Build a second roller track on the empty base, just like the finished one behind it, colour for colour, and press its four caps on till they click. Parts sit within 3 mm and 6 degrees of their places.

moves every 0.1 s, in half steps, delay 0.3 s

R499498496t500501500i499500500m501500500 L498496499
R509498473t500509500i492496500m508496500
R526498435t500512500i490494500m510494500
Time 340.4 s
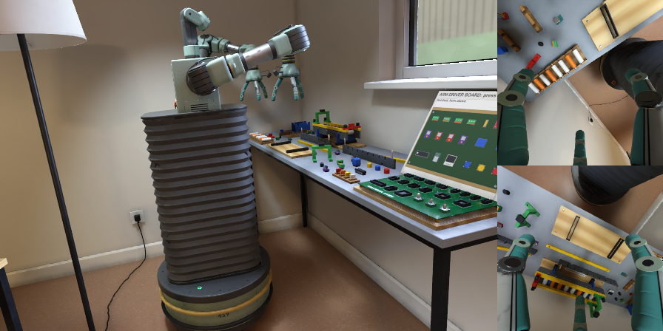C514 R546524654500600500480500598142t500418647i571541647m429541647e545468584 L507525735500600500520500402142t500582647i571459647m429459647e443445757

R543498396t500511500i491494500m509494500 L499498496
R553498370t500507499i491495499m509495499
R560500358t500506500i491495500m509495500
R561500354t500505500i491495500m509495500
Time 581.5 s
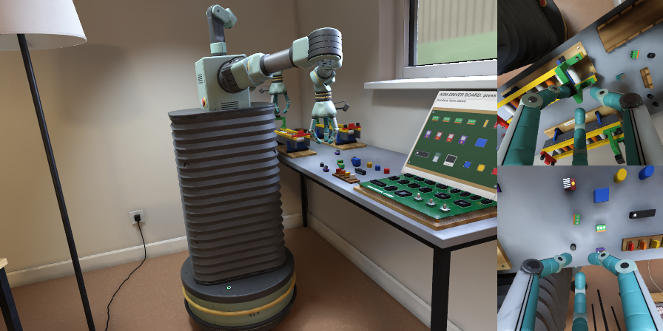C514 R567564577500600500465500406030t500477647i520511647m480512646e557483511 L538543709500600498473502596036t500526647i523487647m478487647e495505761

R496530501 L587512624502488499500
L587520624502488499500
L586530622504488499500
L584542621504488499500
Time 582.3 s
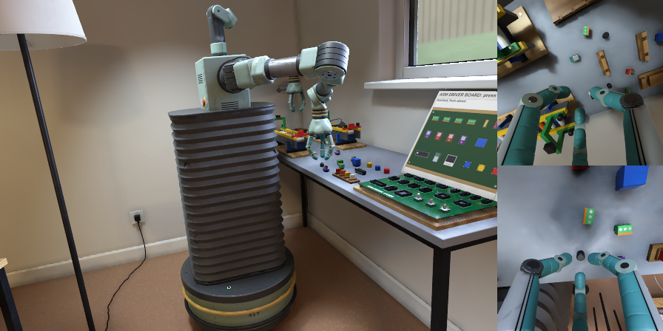C514 R565579580500600500465500406030t500477647i520511647m480512646e562492516 L565547746499600498462501593036t500526646i523487647m478487647e497501761

L543622561501490498500
L529624540
L516612521504494499500
L506580509
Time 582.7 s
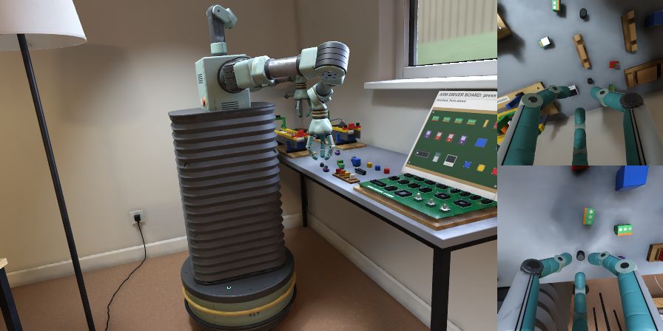C514 R565579580500600500465500406030t500477647i520511647m480512646e562492516 L576559762499600499457500590036t500526646i523487647m478487647e506505756

hold
hold
hold
hold
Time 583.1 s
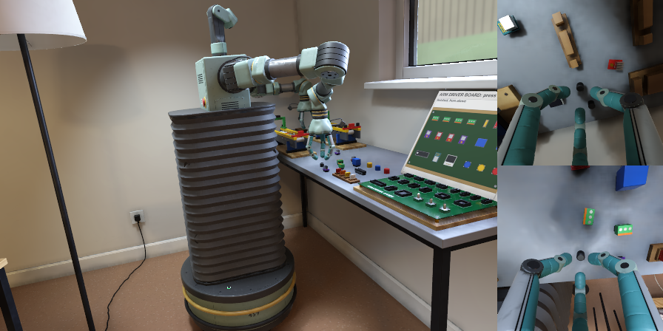C514 R565579580500600500465500406030t500477647i520511647m480512646e562492516 L580577768499600500454500589036t500526646i523487647m478487647e511514751

hold
hold
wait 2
L497496497
hold
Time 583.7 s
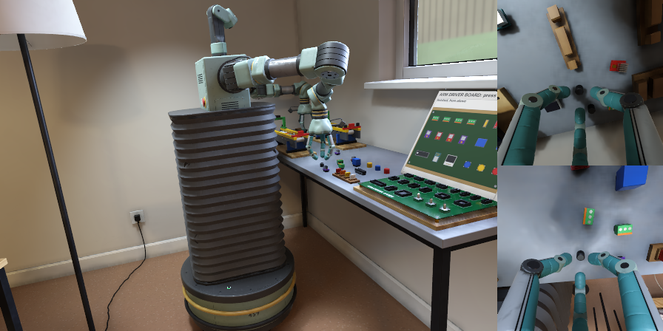C514 R565579580500600500465500406030t500477647i520511647m480512646e561491516 L580579768500600501454499589036t500526646i523487647m478487647e511515751

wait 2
R498512499e506500509
R498526499499498498500e509510510
R498540499
R498544499
R498534499
hold
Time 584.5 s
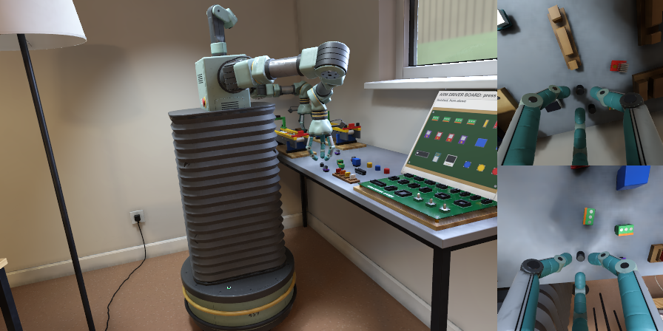C514 R565581580500600500465500406030t500477647i520511647m480512646e562492516 L580579767500600501453499589036t500526646i523487647m478487647e511515751

hold
hold
hold
hold
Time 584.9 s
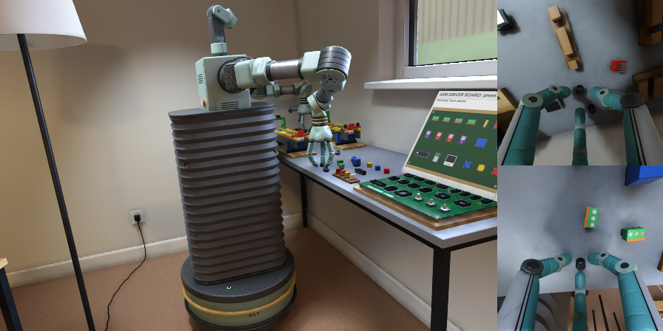C514 R565586580500600500466500406030t500477647i520511647m480512646e563495517 L580579767500600501453499589036t500526646i523487647m478487647e511515751

Rt500505500i496498500m503498500
Ri491495500m509495500
Rt500506500i495497500
Rt500506500i495497500m504497500
Rt500504500i499499500
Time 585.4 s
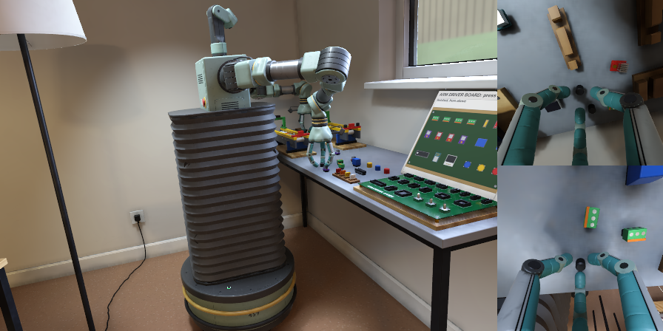C514 R565587580501600500466500406026t500479647i518510647m482511646e563495517 L580579768500600500453499589036t500526646i523487647m478487647e511515751

Rt500505498i493496497m506497497
Rt500508495i488493493m512493493
Rt500510494i485491491m514492492
hold
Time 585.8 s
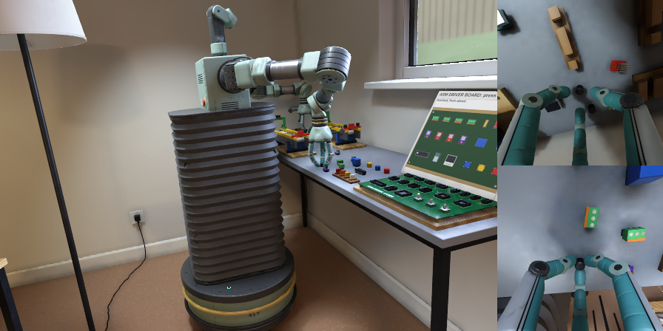C514 R565586580501600500466500406014t500485647i513508647m487507647e563495517 L580579767500600500453499589036t500526646i523487647m478487647e511515751

Rt500510495
R498494501m513492492
R498480501i486493492
R499460502
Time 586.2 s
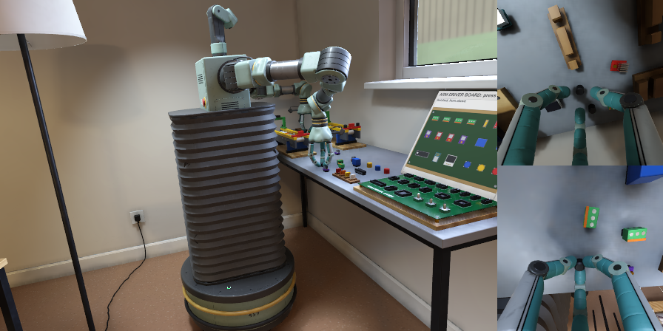C514 R564587580501600500466500406011t500486646i511506646m489506646e563495517 L580579767500600501454499589036t500526646i523487647m478487647e511515751

R497434505500498500500
R493410512
R487390528500496500500
R478378549500494500500e516426537
